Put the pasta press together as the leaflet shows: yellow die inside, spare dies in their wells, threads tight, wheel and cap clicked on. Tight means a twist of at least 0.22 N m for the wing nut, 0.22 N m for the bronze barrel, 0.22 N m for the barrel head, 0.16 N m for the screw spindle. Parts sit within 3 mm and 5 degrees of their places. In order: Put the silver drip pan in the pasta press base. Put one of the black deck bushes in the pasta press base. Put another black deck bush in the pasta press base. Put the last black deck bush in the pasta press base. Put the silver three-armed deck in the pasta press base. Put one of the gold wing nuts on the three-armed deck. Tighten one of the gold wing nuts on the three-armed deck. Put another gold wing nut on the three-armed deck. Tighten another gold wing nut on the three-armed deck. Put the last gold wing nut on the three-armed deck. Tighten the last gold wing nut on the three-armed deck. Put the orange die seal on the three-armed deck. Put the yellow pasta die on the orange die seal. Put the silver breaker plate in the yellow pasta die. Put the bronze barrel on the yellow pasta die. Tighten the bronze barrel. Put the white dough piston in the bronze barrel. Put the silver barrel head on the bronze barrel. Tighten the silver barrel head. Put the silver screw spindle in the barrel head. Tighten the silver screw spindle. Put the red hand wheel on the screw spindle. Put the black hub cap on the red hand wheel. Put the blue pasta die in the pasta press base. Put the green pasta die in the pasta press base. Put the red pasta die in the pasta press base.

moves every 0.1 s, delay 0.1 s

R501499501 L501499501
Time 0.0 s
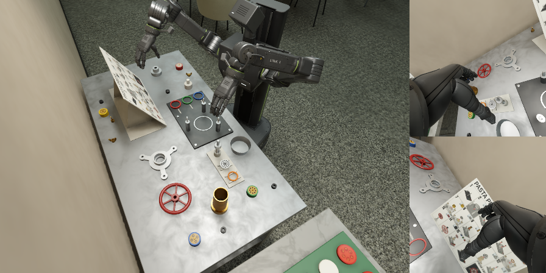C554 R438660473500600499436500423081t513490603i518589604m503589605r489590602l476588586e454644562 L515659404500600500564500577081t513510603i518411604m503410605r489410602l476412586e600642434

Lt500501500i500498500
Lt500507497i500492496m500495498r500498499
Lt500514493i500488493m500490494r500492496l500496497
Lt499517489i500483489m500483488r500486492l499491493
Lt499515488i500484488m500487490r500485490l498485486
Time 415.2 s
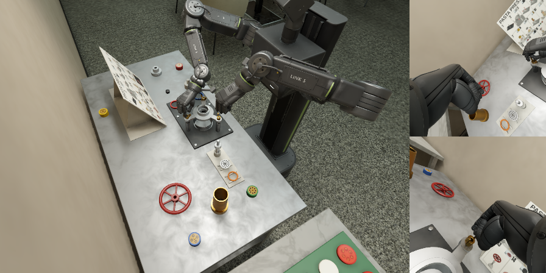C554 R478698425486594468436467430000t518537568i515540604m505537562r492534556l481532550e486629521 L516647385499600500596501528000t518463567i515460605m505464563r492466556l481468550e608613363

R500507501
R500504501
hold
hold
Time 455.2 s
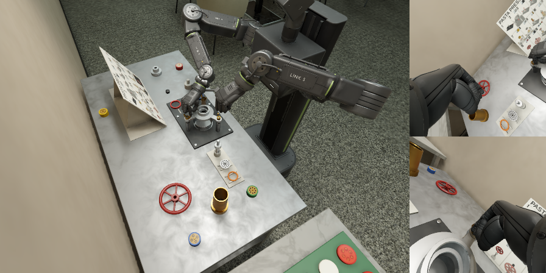C554 R483701429485594469436467430000t518537568i515536603m505536562r492534556l481532550e484636524 L516647386499600500596501528000t518463567i515460605m505464563r492466556l481468550e608613363

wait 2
Ri498516504
Ri498516504
Ri498516504
Ri498516504
Ri498516504
Ri498516504
Ri498516504
R501499493i498516504
R500498493i498516504
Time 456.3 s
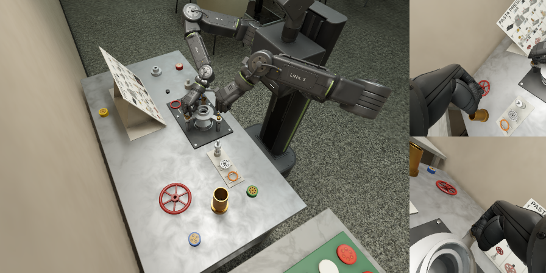C554 R482701429485594469436467430000t518536568i515535603m505536562r492534556l481532550e484636524 L516647386499600500596501528000t518463567i515460605m505464563r492466556l481468550e608613363

Ri498516504
Ri498516504
Ri498517504
Ri498517504
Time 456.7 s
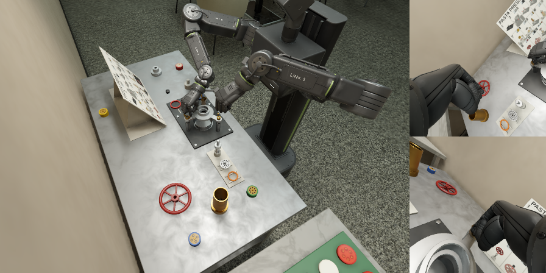C554 R482701428485594469437467430000t518536568i516534602m505536562r492534556l481532550e484636524 L516647386499600500596501528000t518463567i515460605m505464563r492466556l481468550e608613363

Ri498517504
Ri498517504
Ri498517504
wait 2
R502499496
R503499498
R503498500
R504496502
R503492501
R502488500i498515503e503490501
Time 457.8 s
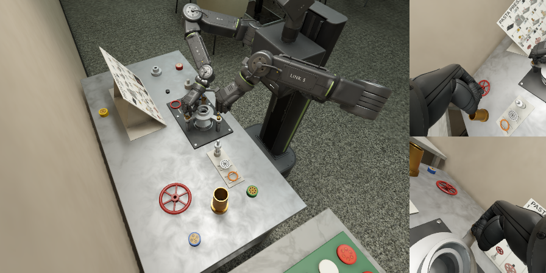C554 R483701429485594469437467430000t518536568i515537604m505536562r492534556l481532550e484636524 L516647386499600500596501528000t518463567i515460605m505464563r492466556l481468550e608613363

R501486499i498515503
R500486499i497515503
R499486499
R500486500i499503500
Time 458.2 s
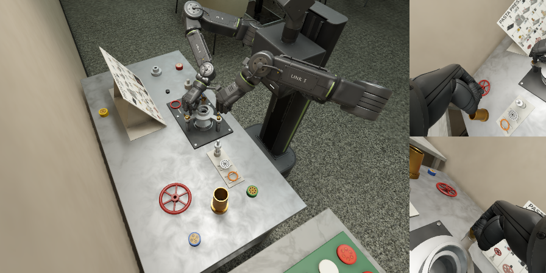C554 R483698429485594469437466430000t518537568i514545606m505536562r492534556l481532550e485633525 L516647385499600500596501528000t518463567i515460605m505464563r492466556l481468550e608613363

R500485501i501494499
R501485501i501492498
R501487501
R500489501
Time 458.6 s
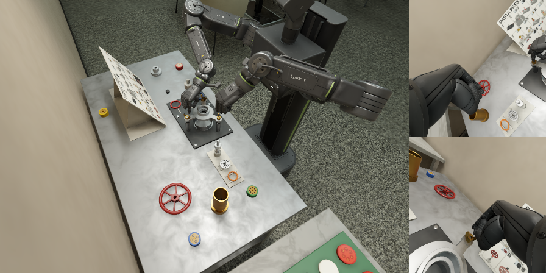C554 R483693429485594469437467430000t518537568i514543606m505536562r492534556l481532550e486631526 L516647385499600500596501528000t518463567i515460605m505464563r492466556l481468550e608613363

R500491501
R500493501
hold
hold
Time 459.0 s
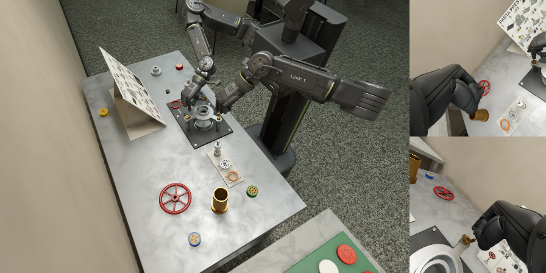C554 R483690429485594469437467430000t518537568i514541605m505536562r492534556l481532550e487629527 L516647385499600500596501528000t518463567i515460605m505464563r492466556l481468550e608613363

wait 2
Lt500500502i499497501
Lt499501515i499485503m500499509
Lt497516532i501470504m499489528
Lt496536534i502459500m499463540l501500500
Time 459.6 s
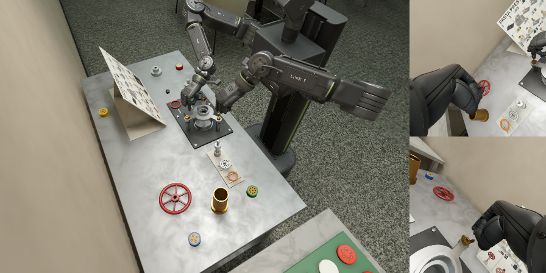C554 R483690429485594469437467430000t518537568i514541605m505536562r492534556l481532550e487629527 L516647385499600500596501528000t518463571i514456606m505464564r492466556l481468550e608613363

Lt496544521i504464497m500451532
Li505477496m501462515
Lt499517499m501478502
Lt500507498m501491499
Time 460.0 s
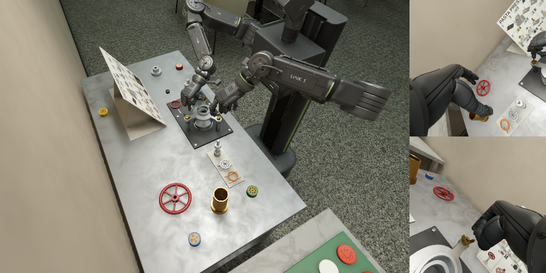C554 R483690429485594469437467430000t518537568i514541605m505536562r492534556l481532550e487629527 L516647385499600500596501528073t513503605i518416606m505420606r492466556l482468550e608613363

Lt500503499
hold
Lm500499500
hold
hold
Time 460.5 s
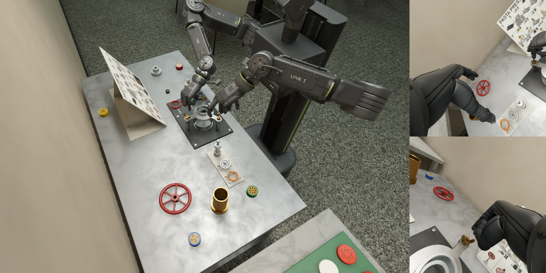C554 R483690429485594469437467430000t518537568i514541605m505536562r492534556l481532550e487629527 L516647385499600500596501528081t513510603i520411604m505410605r492466556l482468550e608613363

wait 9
R498493506503501498500e504488502 L503507498500499500500t500496501i500502500m500502500
R494485511506503497500e509478505 L506516494500498500500t500492502i500501500
R489475518510506495500e515467509 L510527489500497500500t500487503i500504501m500505501r500500498l500499499
R486467522512508493500e520462512 L512535486500496500500t500493500i500506500m500505500r500500499l501500500
R482461527515509491500 L513542484500496500500t500496500i500507501m500509500e511529485
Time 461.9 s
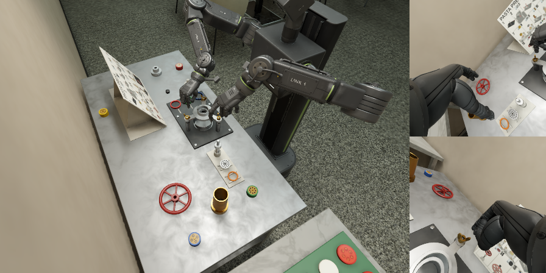C554 R481687432487596474434472430000t518537568i514541605m505536562r492534556l481532550e489623528 L517651384499600500596501529078t513503605i520413605m505413605r492466555l482467550e610615362

R479458530516509490500 L513547483500495500500t500497499i500507500m500511500r500500501l500500501e510533484
R475458534515509491500 L514550482500495500500t500496500i500505500m500511500
R472461537513509492500 L515550481500495500500t500494500i500507500m500506500
R468468541510508494500e506502528 L516550481500495500500i500510500m500505500e515536489
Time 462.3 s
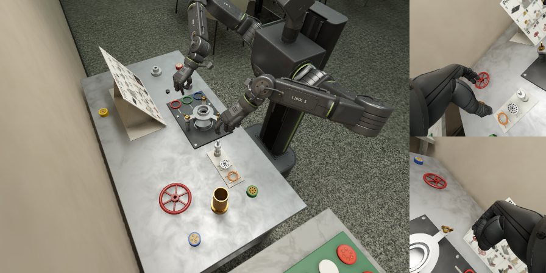C554 R475675441495599490425489434000t518537568i514541605m505536562r492534556l481532550e496612533 L521665378499600500594501534061t513497605i520422605m505425605r492466555l482467550e614624357

R465474545507508496500e501513531 L517550481500495500500t500494500i500507500m500505500e516539490
R462481546504507498500e499518533 L516550481500495500500t500491500i500509500m500505500e515539492
R460486547502507499500e501517532 L515550482499495500500t500489500m500507500e514537494
R459489547501506500500e503515530 L512551484499495500500t500490500i500505500m500510500e510531496
